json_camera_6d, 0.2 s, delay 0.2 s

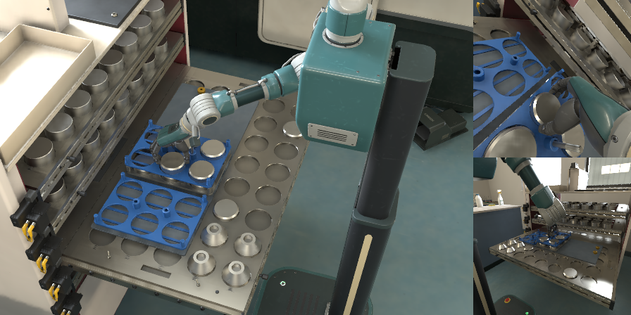R -196 5 1784, -2 68 73, -100 -6 3, 68, tips 15 2 125, 24 85 125, 6 85 125, -10 42 56, -22 42 51. Base. Camera 1394, 1 -68 -73
{"arm": {"position": [-0.196, 0.005, 1.784], "rotation": [-0.061, 0.730, -0.681, -0.998, -0.057, 0.028], "gripper": 0.068, "thumb": [0.015, 0.002, 0.125], "index": [0.024, 0.085, 0.125], "middle": [0.006, 0.085, 0.125], "ring": [-0.010, 0.042, 0.056], "little": [-0.022, 0.042, 0.051]}, "base": [0.000, 0.000, 0.000]}

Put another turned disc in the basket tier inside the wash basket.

{"arm": {"position": [-0.195, 0.009, 1.788], "rotation": [-0.061, 0.729, -0.682, -0.998, -0.058, 0.027], "gripper": 0.074, "thumb": [0.014, -0.002, 0.125], "index": [0.024, 0.088, 0.125], "middle": [0.006, 0.088, 0.125], "ring": [-0.010, 0.041, 0.056], "little": [-0.022, 0.042, 0.051]}, "base": [0.000, 0.000, 0.000]}
